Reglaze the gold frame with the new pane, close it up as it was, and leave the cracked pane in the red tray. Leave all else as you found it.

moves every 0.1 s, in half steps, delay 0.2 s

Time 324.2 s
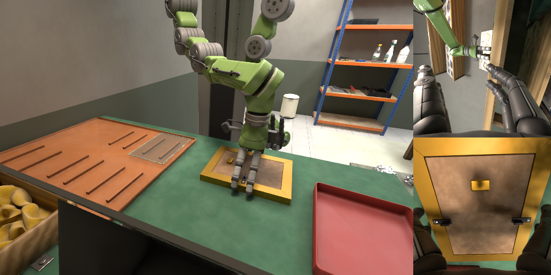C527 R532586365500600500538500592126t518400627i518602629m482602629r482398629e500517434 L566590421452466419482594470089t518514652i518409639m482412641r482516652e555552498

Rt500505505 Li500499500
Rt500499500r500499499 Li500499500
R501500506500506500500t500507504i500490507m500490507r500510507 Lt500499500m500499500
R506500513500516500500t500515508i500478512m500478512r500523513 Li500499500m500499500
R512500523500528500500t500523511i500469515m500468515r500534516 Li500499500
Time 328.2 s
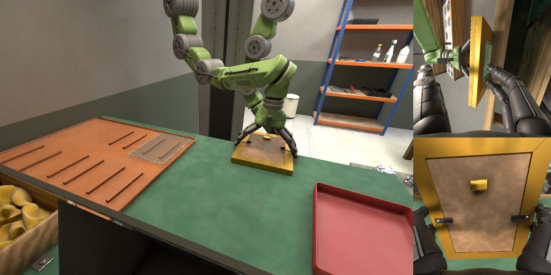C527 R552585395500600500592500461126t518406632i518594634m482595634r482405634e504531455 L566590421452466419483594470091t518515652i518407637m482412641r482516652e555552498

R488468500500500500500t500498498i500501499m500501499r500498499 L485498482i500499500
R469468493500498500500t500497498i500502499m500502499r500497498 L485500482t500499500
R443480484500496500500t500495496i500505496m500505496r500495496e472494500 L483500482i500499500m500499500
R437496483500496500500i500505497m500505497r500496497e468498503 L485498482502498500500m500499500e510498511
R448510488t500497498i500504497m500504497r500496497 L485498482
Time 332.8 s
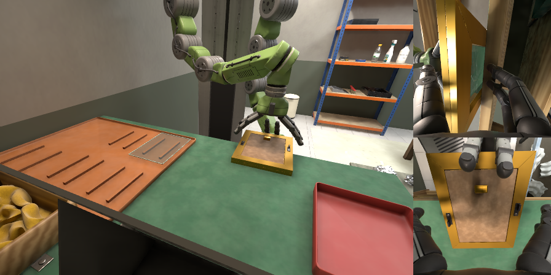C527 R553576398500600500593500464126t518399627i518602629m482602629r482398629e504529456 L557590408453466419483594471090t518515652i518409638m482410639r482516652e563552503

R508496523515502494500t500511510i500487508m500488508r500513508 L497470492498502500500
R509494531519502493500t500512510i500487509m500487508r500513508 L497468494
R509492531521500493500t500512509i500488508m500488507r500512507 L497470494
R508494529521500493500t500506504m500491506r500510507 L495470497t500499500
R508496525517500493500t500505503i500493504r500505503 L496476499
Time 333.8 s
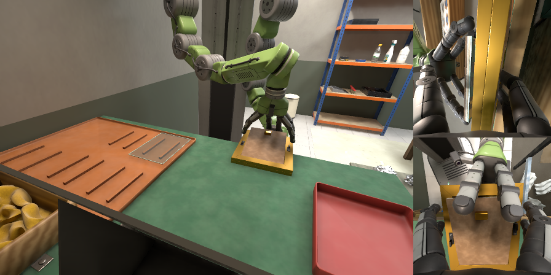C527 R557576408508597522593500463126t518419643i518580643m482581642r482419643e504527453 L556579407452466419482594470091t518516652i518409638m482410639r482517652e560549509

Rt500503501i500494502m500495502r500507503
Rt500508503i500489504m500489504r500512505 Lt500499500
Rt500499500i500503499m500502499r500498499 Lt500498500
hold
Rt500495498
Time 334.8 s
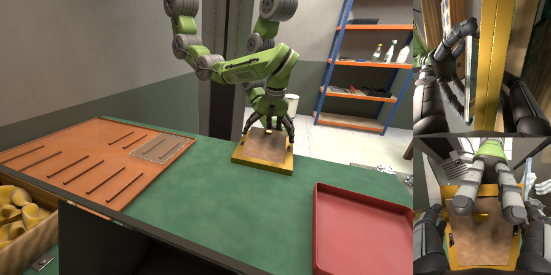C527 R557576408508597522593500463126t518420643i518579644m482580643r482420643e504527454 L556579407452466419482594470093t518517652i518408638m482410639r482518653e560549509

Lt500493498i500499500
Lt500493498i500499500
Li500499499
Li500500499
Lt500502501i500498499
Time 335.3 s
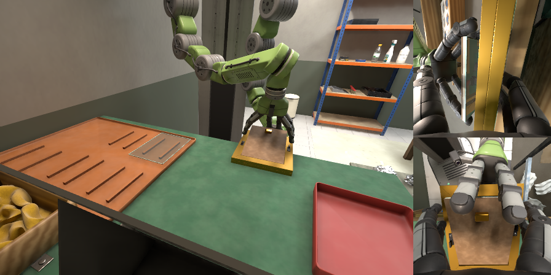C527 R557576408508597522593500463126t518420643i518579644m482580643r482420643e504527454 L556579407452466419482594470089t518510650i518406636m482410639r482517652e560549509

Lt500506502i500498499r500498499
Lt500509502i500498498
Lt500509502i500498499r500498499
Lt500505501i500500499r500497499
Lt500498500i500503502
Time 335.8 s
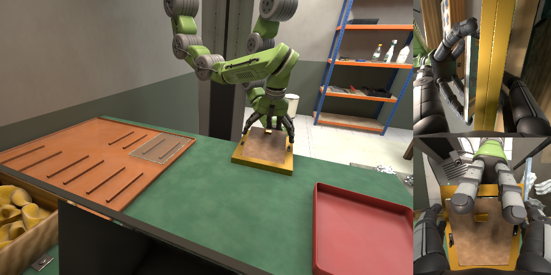C527 R557576408508597522593500463126t518420643i518579644m482580643r482420643e504527454 L556579407452466419482594470096t518519652i518407637m482410639r482517652e560549509

Lt500495499
Lt500495499i500505503
Li500503502
hold
Li500502501
hold
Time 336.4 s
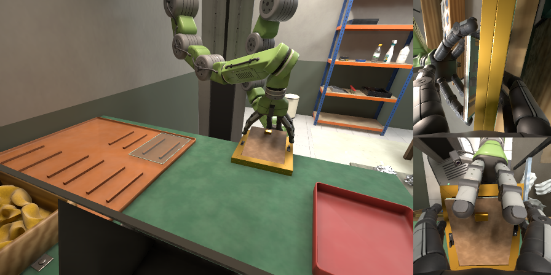C527 R557576408508597522593500463126t518420643i518579644m482580643r482420643e504527454 L556579407452466419482594470086t518516652i518413641m482410639r482516652e560549509

hold
R496500501 L498498502498500500500i500502501
R496500499498498500500 L498496502496500501500
L498494502496500501500
R498500502 L500494500496500501500
L500494500496500501500
L498496502
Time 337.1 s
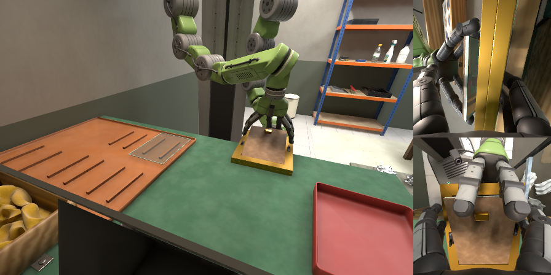C527 R556576407508597522593500464126t518420643i518579644m482580643r482420643e504527454 L557578407453463420482593468085t518516652i518415642m482410639r482516652e561549508

hold
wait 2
Rt500507503i500495503m500495503r500506503
R500498500t500512503i500489503m500489503r500512503
Rt500512503i500488503m500488503r500512503
Rt500506501i500492501
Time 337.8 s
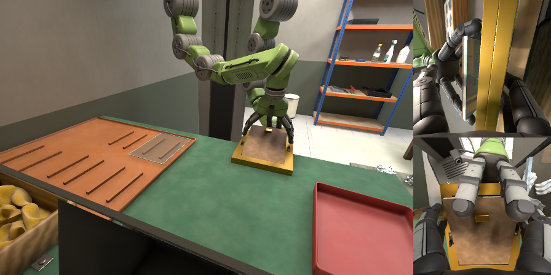C527 R556577408508597522593500464126t518424645i518577645m482578644r482422645e504527454 L557578407453463420482593467084t518515652i518415642m482410639r482516652e561550508

R498498502t500496499i500494502m500494502r500507502
Rt500505502i500478505m500478505r500522505 Lr500497499
Rt500517505i500463505m500463505r500538505
Rt500522505i500459503m500458503r500544503
Rt500520505i500462503m500462503r500544504
Ri500463503m500463503r500542504
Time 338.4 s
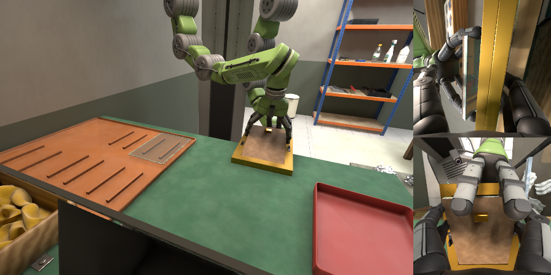C527 R557576407508597522593500464121t518429647i518566648m482567647r482430646e504527453 L556578407453463420482593467084t518515652i518415642m482410639r482516651e561550508

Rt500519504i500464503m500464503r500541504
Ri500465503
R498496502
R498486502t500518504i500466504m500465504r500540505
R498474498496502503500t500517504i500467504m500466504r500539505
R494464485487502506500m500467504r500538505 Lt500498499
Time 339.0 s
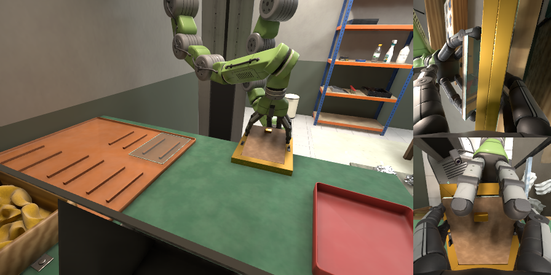C527 R556576407508597522593500464121t518429647i518566647m482567647r482430646e504527453 L557578407453463420482593467084t518515652i518415642m482410639r482515651e561550508

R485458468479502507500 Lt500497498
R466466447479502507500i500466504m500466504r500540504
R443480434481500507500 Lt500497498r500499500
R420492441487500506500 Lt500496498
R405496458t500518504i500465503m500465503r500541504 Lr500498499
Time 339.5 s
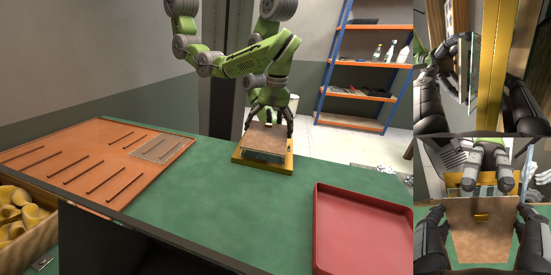C527 R553568400504599510593500463121t518429647i518566648m482567648r482430647e504524453 L557578407453462420482593467082t518513650i518415642m482410639r482513651e561550508

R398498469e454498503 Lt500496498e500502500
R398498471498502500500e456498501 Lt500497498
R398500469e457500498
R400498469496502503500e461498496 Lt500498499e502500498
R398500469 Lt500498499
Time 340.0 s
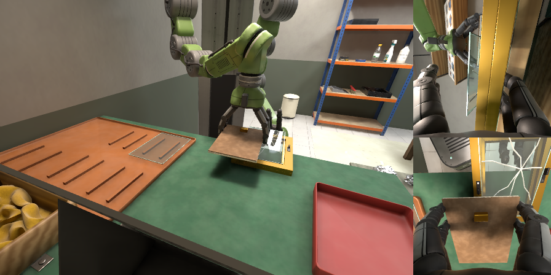C527 R525567387502600504592499462121t518429647i518566648m482567648r482430647e491524452 L556578407453463420482593467076t518507647i518415642m482410639r482511650e561549508

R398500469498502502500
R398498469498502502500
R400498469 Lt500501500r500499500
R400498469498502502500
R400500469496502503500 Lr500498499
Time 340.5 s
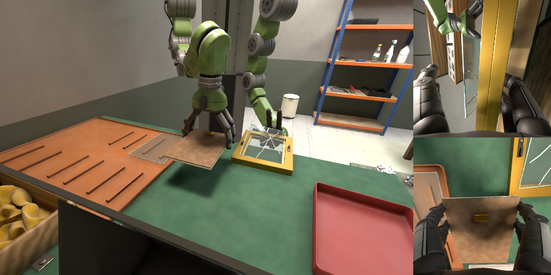C527 R498568378501600502592500461121t518429647i518566648m482567648r482430647e481523450 L556578407453463420482593467074t518505646i518415642m482410639r482512650e561550508

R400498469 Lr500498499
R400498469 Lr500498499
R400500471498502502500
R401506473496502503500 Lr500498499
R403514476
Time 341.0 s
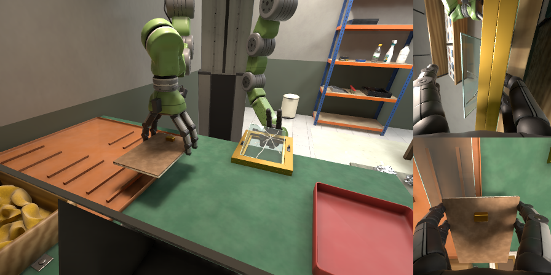C527 R471568370501600501592500460121t518429647i518566648m482567648r482430647e471521444 L556578407453463420482593467075t518506646i518415642m482410639r482510649e561549508

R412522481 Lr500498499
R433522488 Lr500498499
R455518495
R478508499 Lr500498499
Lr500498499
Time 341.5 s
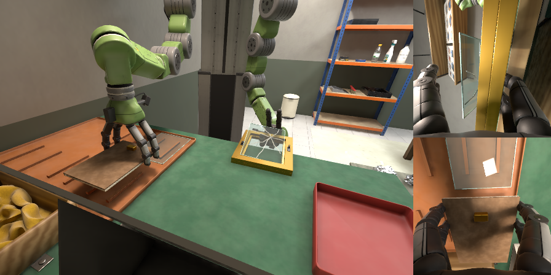C527 R448573364500600501591500459121t518429647i518566648m482567648r482430647e462521439 L556578407453463420482593467075t518506646i518415642m482410639r482509648e561549508

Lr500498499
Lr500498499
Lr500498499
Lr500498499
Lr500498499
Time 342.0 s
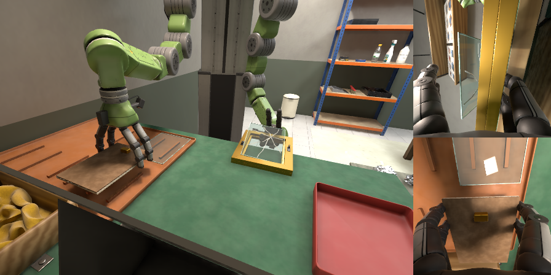C527 R446574364500600500591500459121t518429647i518566648m482567648r482430647e462521439 L556578407453463420482593467075t518506646i518415642m482410639r482507647e561549508

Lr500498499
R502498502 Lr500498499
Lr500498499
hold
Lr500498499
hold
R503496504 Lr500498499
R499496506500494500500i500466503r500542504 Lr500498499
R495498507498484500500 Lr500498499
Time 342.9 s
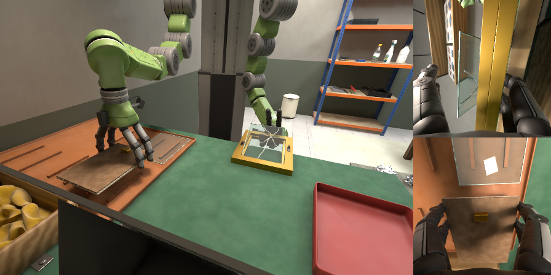C527 R447574364500600500591500459121t518429647i518566648m482567648r482430647e462521439 L556578407453463420482593467076t518506646i518415642m482410639r482505646e561549508

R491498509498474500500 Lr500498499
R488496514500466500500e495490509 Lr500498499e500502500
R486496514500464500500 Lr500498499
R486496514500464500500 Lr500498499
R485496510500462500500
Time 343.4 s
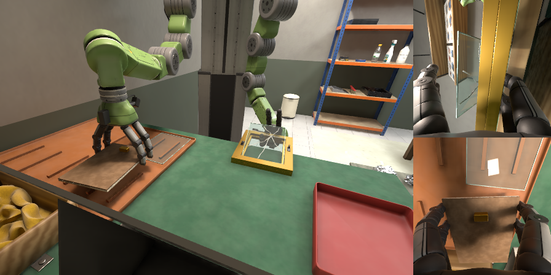C527 R444574366500600500598500480121t518429647i518566648m482567648r482430647e461520442 L556578407453463420482593467076t518506646i518415642m482410639r482504645e561550508

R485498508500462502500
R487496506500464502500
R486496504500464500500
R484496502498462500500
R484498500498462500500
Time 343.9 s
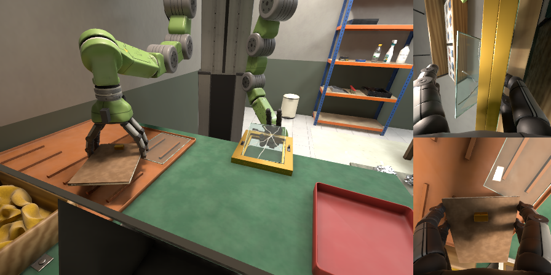C527 R440573368500600500599500514121t518429647i518566648m482567648r482430647e460519443 L556578407453463420482593467076t518507646i518415642m482410639r482503645e561550508

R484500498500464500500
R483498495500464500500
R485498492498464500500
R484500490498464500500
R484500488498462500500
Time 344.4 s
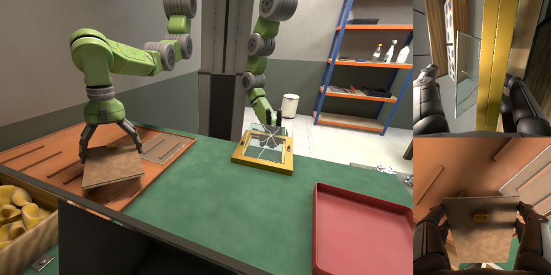C527 R436574367500600500588500548121t518429647i518566648m482567648r482430647e457517441 L556578407453463420482593467076t518507646i518415642m482410639r482503644e561550508

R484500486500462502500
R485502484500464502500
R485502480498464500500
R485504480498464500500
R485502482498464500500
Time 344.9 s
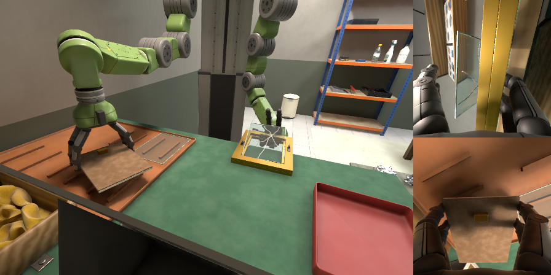C527 R431575363500600500566500575121t518429647i518566648m482567648r482430647e455513436 L556578407453463420482593467076t518507646i518415642m482410639r482503644e561550508

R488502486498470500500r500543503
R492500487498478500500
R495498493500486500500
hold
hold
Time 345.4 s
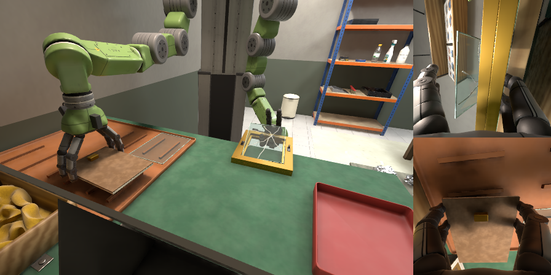C527 R428576358500600500543500590121t518429647i518566648m482567648r482430647e452510432 L556578407453463420482593467076t518507646i518415642m482410639r482503644e561550508

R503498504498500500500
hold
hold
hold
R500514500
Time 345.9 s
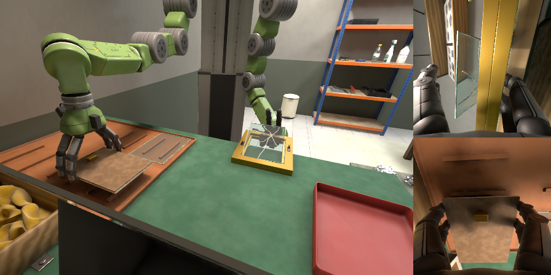C527 R428576358500600499541501591121t518429647i518566648m482567648r482430647e452510432 L556578407453463420482593467076t518507646i518415642m482410639r482503644e561550508

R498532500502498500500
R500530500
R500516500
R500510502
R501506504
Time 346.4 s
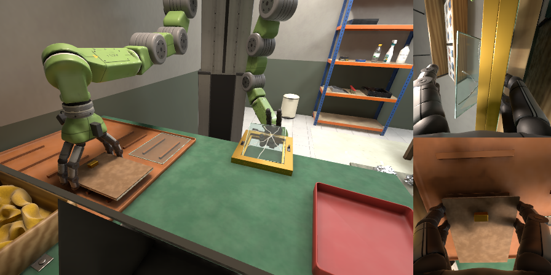C527 R427582358500600501541499591121t518429647i518566648m482567648r482430647e452511430 L556578407453463420482593467076t518507646i518415642m482410639r482503644e561550508

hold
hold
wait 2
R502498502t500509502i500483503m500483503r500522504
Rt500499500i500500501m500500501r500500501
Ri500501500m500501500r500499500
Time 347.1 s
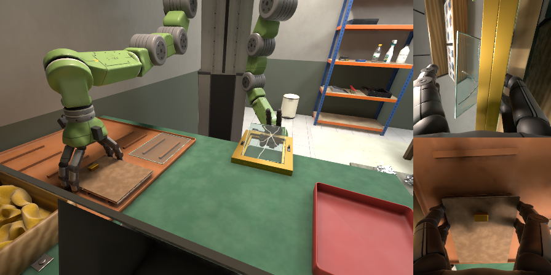C527 R427583358500600500541500591121t518429647i518566648m482567648r482430647e452512431 L556578407453463420482593467076t518507646i518415642m482410639r482503644e561550508

R500498502t500499500i500501500m500501500r500499500
Rt500499500i500501500m500501500r500499500
Rt500498500i500502500m500502500r500498500
Rt500496499i500505499m500505499r500496499
Rt500498499i500506498m500506498r500497499
Ri500504499m500504499r500499500
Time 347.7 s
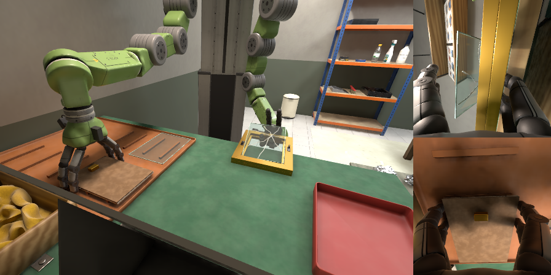C527 R427583358500600500541500591126t518425646i518571647m482571647r482426646e452512431 L556578407453463420482593467076t518507646i518415642m482410639r482503644e561550508

Ri500502499m500502499
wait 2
R502500502
hold
R500502502
R500504502
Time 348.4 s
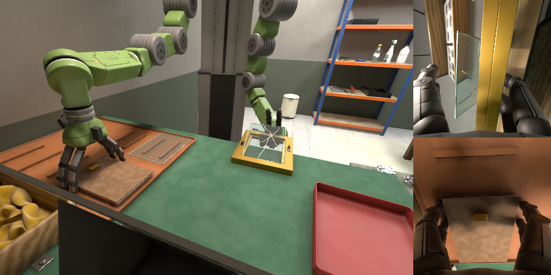C527 R427584358500600500541500591126t518424645i518575646m482576646r482424646e452512431 L556578407453463420482593467076t518507646i518415642m482410639r482503644e561550508

hold
hold
R500498502t500497499i500504499m500503499r500497498
R500492502i500504498m500504498r500496497
R500488502
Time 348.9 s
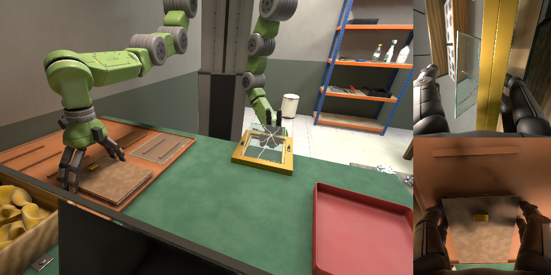C527 R427584358500600500541500591126t518423645i518576645m482576645r482424646e452512430 L556578407453463420482593467076t518507646i518415642m482410639r482503644e561550508

R500482502i500501499m500501499r500498499
R503466504
R507452505500502498500r500501501
R526452512497512496500
R550460521495524497500e525508533 Le502502500
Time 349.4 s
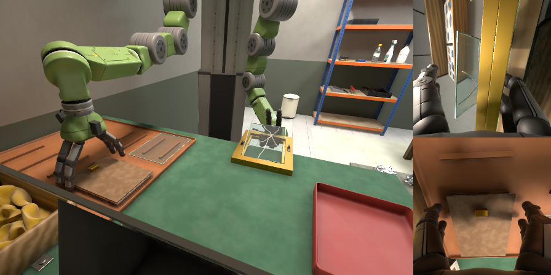C527 R428577358500600500541500591126t518421644i518579644m482579644r482420643e452510431 L556578407453463420482593467076t518507646i518415642m482410639r482503644e561550508

R569470528493530497500
R580476532493534495500
R582482534493536493500
R580484532493536493500
R582486532493538493500
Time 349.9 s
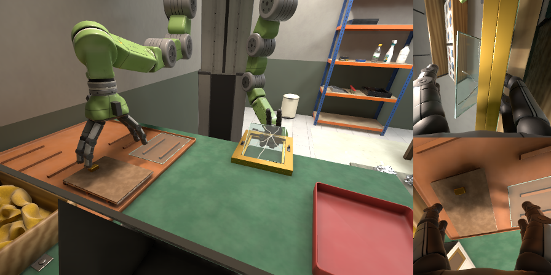C527 R443569364502600493562504578126t518421644i518579644m482579644r482421644e459515441 L556578407453462420482593467076t518507646i518415642m482410639r482503644e561550508

R581486530493538493500
R582484532493536493500
R582484532493536493500
R582486532493536493500
R586486533495536493500
